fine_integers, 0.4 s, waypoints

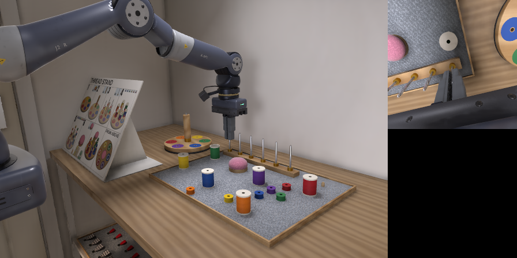R 717 -107 73, 0 0 -100, 16 99 0, 4. Base. Camera -19 -650 333, 70 67 -25, 68 -73 -5
71683,-10715,7294,-2452,-31297,-14,397,0,0,0

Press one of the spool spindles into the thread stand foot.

71515,-10065,9879,-2455,-31308,-34,48,6,20,1
